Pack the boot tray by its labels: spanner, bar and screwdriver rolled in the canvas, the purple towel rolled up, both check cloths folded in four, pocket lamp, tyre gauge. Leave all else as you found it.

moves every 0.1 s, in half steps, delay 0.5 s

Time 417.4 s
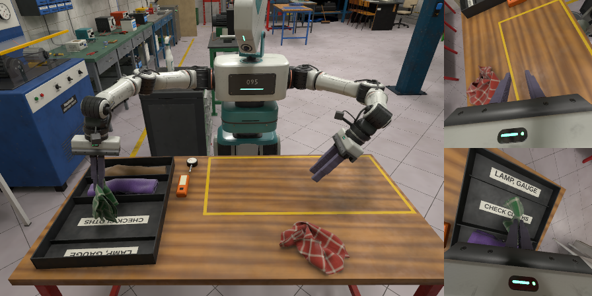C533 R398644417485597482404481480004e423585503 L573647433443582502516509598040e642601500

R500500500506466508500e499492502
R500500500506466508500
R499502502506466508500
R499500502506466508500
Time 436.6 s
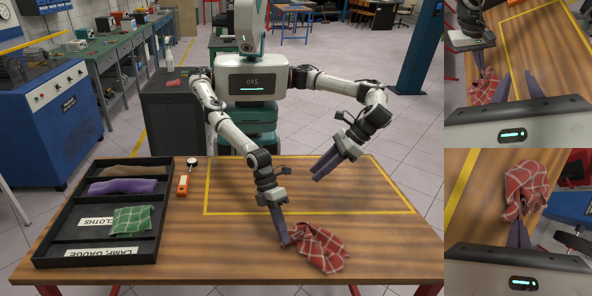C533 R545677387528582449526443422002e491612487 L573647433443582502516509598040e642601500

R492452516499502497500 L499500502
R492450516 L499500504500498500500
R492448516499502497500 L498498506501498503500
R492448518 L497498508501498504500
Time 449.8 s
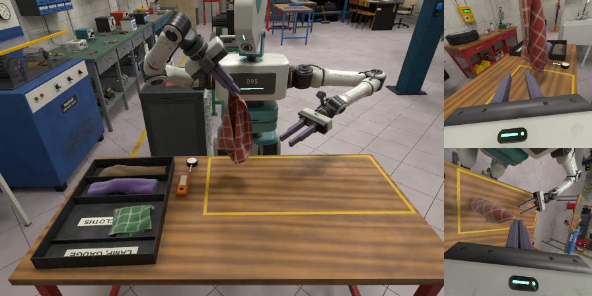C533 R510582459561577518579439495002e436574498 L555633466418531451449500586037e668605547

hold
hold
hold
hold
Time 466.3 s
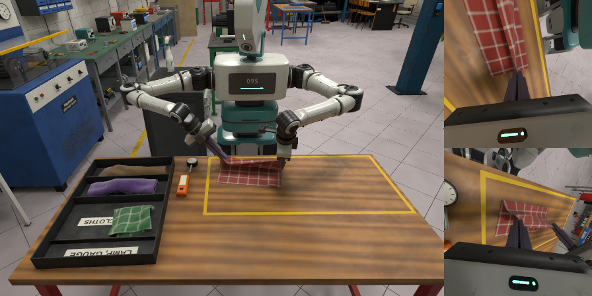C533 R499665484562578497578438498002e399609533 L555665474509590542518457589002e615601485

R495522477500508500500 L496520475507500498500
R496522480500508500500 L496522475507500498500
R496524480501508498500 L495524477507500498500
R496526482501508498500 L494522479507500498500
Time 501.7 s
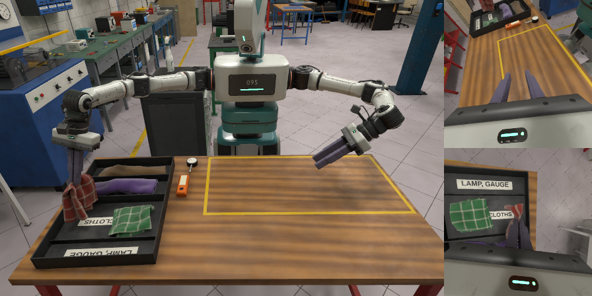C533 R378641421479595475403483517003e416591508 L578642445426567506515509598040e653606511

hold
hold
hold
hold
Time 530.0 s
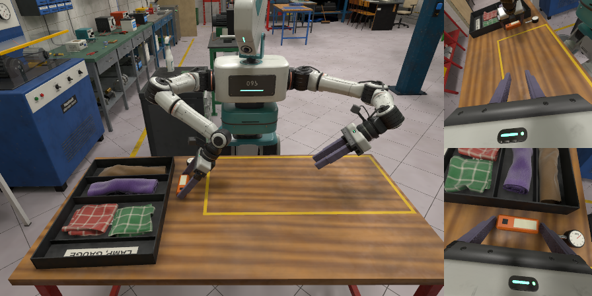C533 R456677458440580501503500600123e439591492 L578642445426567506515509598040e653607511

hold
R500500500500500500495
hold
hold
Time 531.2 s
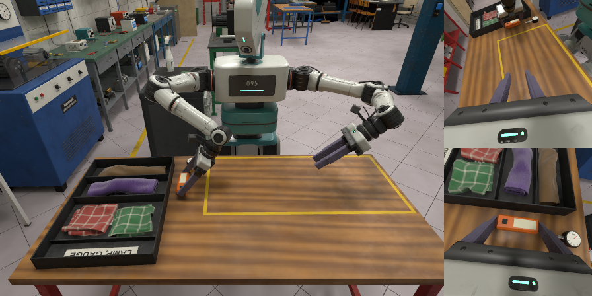C533 R456673458440580501502500600115e438589493 L578642445426567506515509598040e653607511

R499470491499494502500e500478506
R496476486500488500500
R491480476500484500500
R484482467500480500500
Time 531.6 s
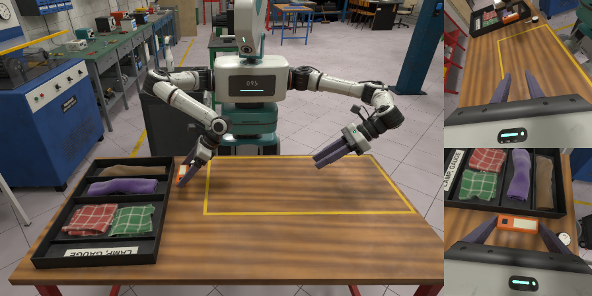C533 R457664457440580501502500600115e438584494 L578642445426567506515509598040e653607511

R482482460500474500500
R479482455498470499500
R476482452497468501500
R473482447499466502500
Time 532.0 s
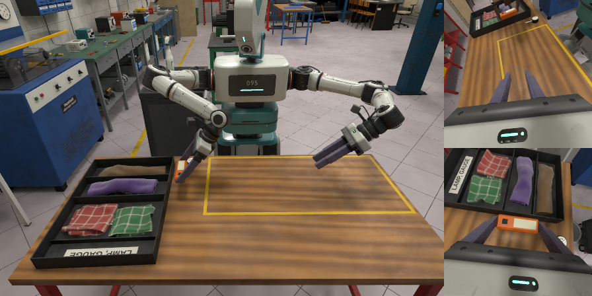C533 R457657455440580498497501600115e437580496 L578642445426567506515509598040e653606511

R470484444500464500500
R469486441498462499500
R472490440498462499500
R475492441500464500500e477500518
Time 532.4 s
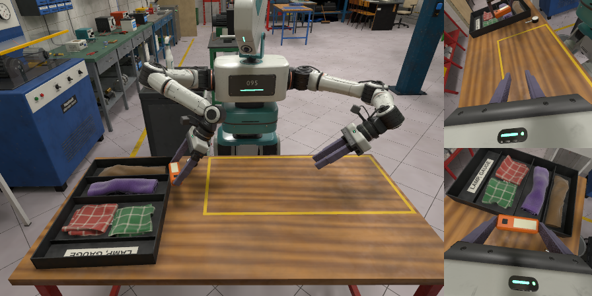C533 R453653447442580487478501598115e434579498 L578642445426567506515509598040e653606511

R477494444500466500500
R476496446497466501500
R475502447498468499500
R475506447500468500500
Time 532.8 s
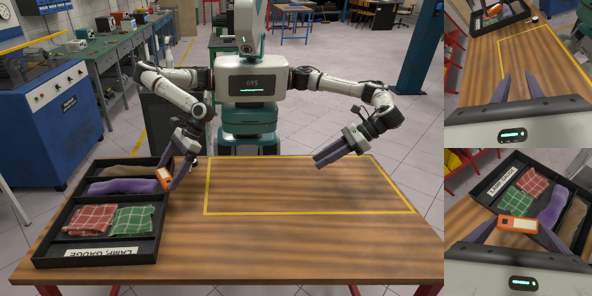C533 R446649433449580469449501586115e427578503 L578642445426567506515509598040e653606511

R477508444500468500500
R475512441498468499500
R472516438498468499500
R470522437498466499500
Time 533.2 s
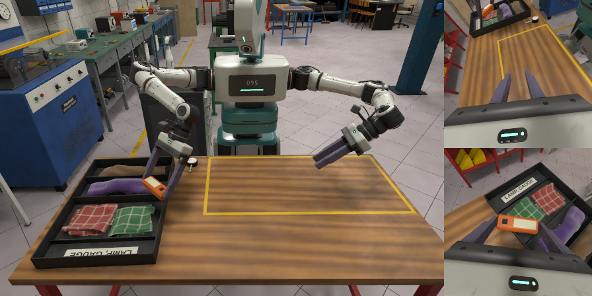C533 R441649422457580458431501572115e422580506 L578642445426567506515509598040e653606511

R470526439498466499500
R471526442497468501500
R474526445499470502500
R478524446500470500500
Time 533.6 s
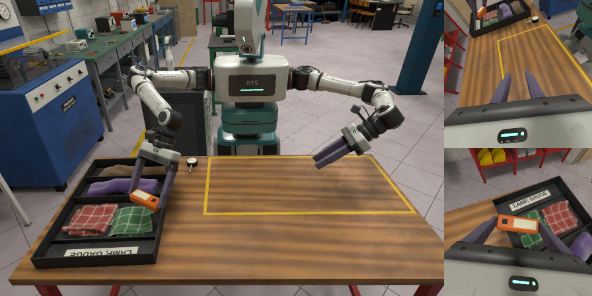C533 R435651408470580448414501551115e419584508 L578642445426567506515509598040e653606511

R482520452500470500500
R486518460498472499500
R489514469498474499500
R492510478500478500500
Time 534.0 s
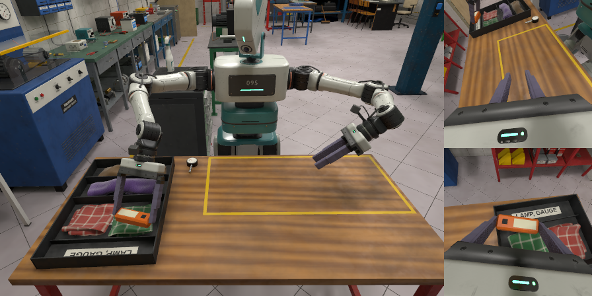C533 R429656396482580443405501530115e419591506 L578642445426567506515509598040e653606511

R497504489500488500500
hold
R501498498
hold
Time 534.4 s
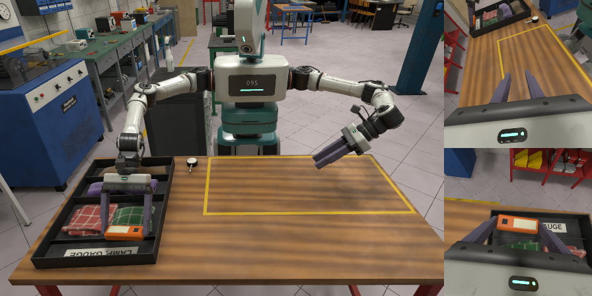C533 R424661385497580440400501506115e423599501 L578642445426567506515509598040e653606511

hold
R502508501
R503518499
R501528498
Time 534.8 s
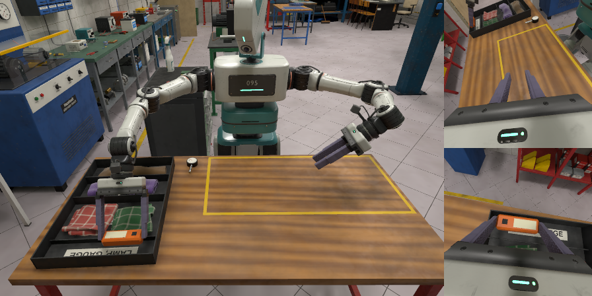C533 R424662383502580440400501498115e426602498 L578642445426567506515509598040e653606511

R501534498499498502500
R501534498
R500532500
R500526500
R501518498
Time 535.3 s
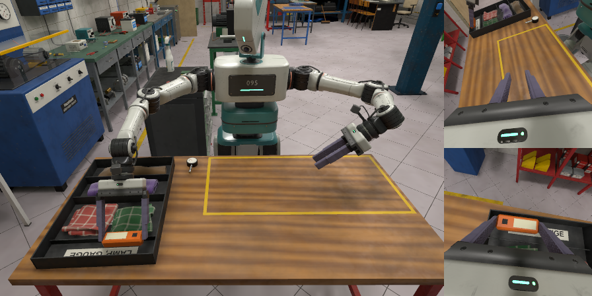C533 R424664383502580440400501498115e427603498 L578642445426567506515509598040e653606511

R501508498
R500502500
hold
hold
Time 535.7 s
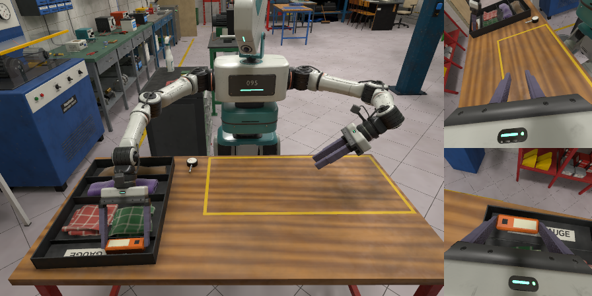C533 R424672382502580440400500497115e428607497 L578642445426567506515509598040e653606511

hold
R500500500
R498502499500502500500
R500506500
R500506500
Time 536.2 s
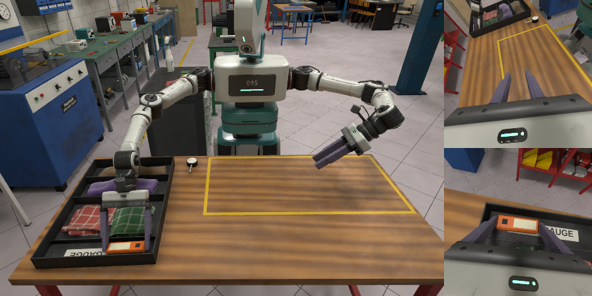C533 R424674382502580440400500497115e429609497 L578642445426567506515509598040e653606511

R500504500
R500504500
R498506499
R500500500
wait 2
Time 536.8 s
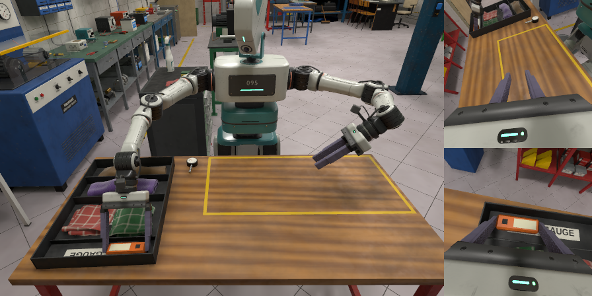C533 R424676382501580440400500498115e429609496 L578642445426567506515509598040e653606511

hold
hold
hold
R498500499500500500514
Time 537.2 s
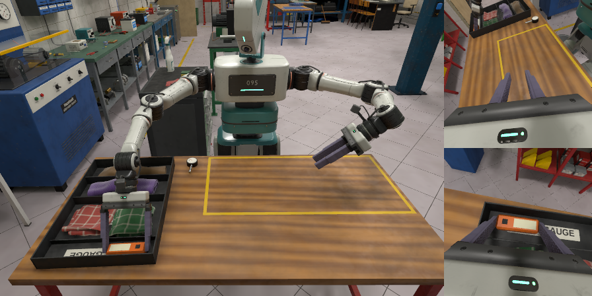C533 R424676382501580440400500498115e429609496 L578642445426567506515509598040e653606511

R498500499500500500510
hold
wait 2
R500498500
R501490503
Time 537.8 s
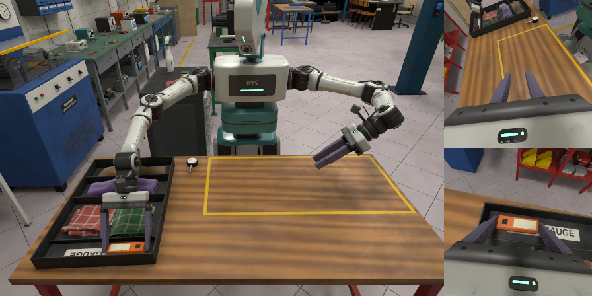C533 R424676382502580440400500498115e429609496 L578642445426567506515509598040e653606511

R500480506
R500468513
R501458517
R500454519
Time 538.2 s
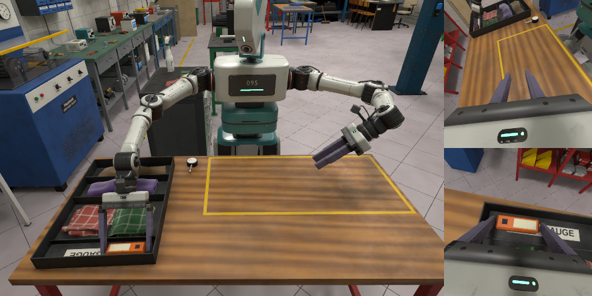C533 R424676382501580440400500498125e429609496 L578642445426567506515509598040e653606511

R498454518
R499462515
R501474511
R501486504
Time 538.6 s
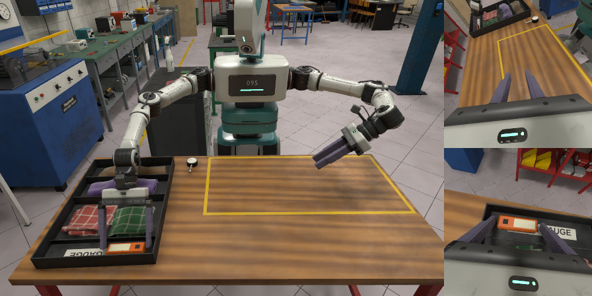C533 R424671383501580440400500498125e426606498 L578642445426567506515509598040e653606511

hold
hold
hold
R507496511500492500500
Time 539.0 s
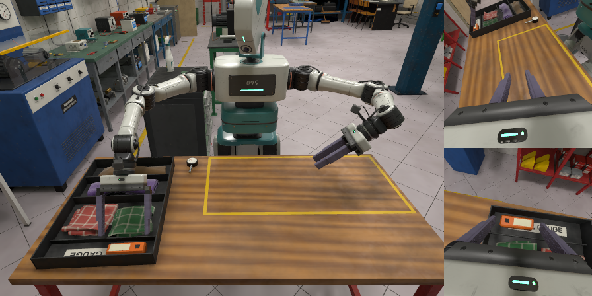C533 R424662387501580440400500498125e421601503 L578642445426567506515509598040e653606511

R513492523500484500500
R518488535499482497500
R524486542499480497500
R528482549498478499500
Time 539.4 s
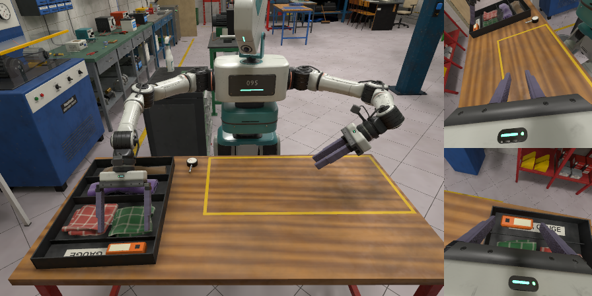C533 R424660388501580440400500498125e420600503 L578642445426567506515509598040e653606511

R530482556498476499500
R530482561499476497500
R532482563499476497500
R533484566501474498500
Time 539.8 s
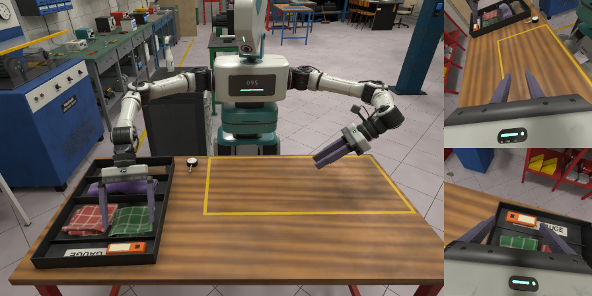C533 R427658393509579440401501487125e415599508 L578642445426567506515509598040e653606511

R532484568501474498500
R532486570498474499500
R530486567498474499500
R526490566501474498500
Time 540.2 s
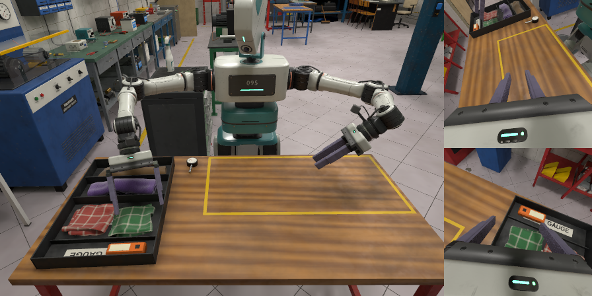C533 R433654406519578441405501470125e407599518 L578642445426567506515509598040e653606511

R523494565501474498500
R522500566499474497500
R522504566499474496503
R521508568499472496500
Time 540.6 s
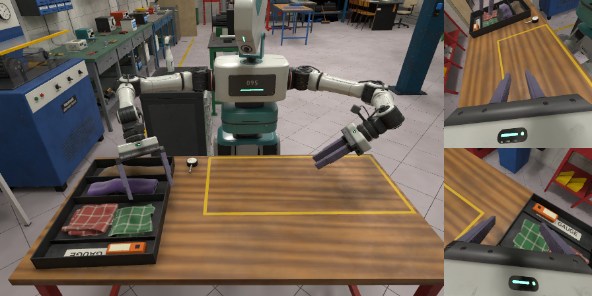C533 R440651421530577444412500452125e400599530 L578642445426567506515509598040e653606511

R523510571499472496500
R524514573499472496500
R521516575499472496495
R518518578499470496500
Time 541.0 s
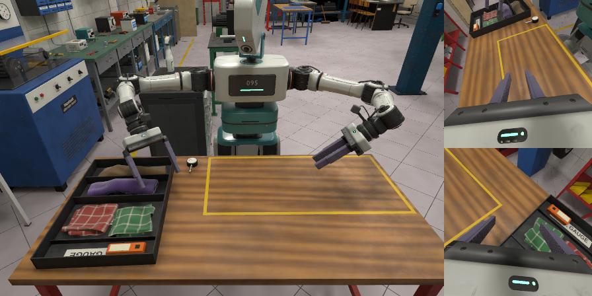C533 R445649434540576450422500438125e397601540 L578642445426567506515509598040e653606511

R518518580499470496500
R518520578499472496505
R518520573499472496500
R516522571499472497500
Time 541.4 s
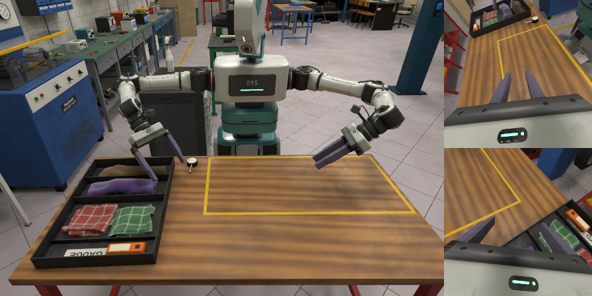C533 R450652452553574460438501421128e394603550 L578642445426567506515509598040e653606511

R515520568499472497500
R514518566501474496500e501508522 Le498500499
R512516559501474496500e501510517 Le498500499
R510514552499476497503
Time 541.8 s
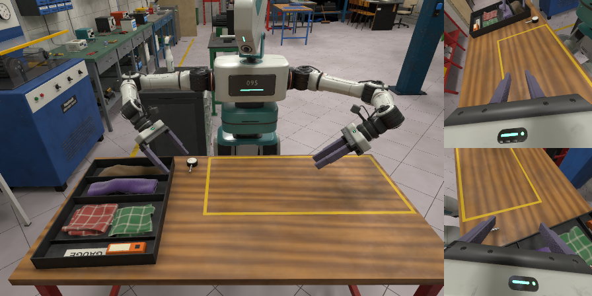C533 R454656469563572471457502410123e394604560 L578642445426567506515509598040e653606511

R509512543499478497500
R508510534499480497495
R504508525501482498500
R502504513501490498500
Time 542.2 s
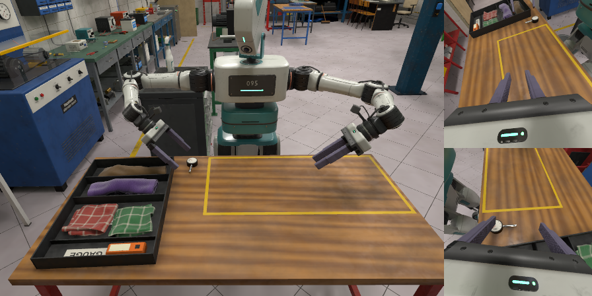C533 R457660484569570484476502403123e394605567 L578642445426567506515509598040e653606511

R501502504
hold
hold
hold
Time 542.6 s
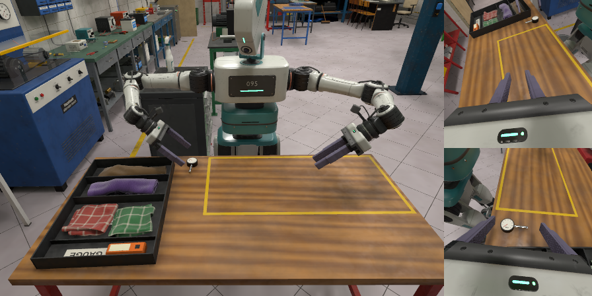C533 R459663493572569495492501400126e394606569 L578642445426567506515509598040e653606511

hold
R503504499500500500503
R507512498
R509518499501500498500
R511522499501500498495
R511524499499500497500
R513526500499500497495
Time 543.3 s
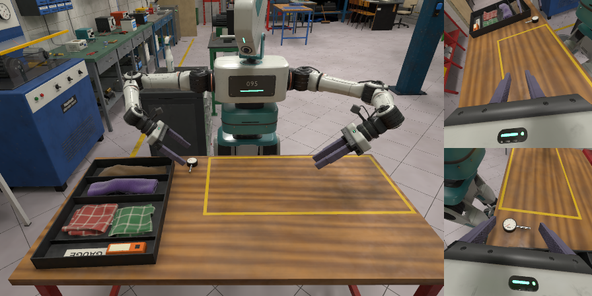C533 R459663494573568497495501400121e394606568 L578642445426567506515509598040e653606511

R511528499499500497496
R511528497501500498496
R511524499501500498500
R510522501
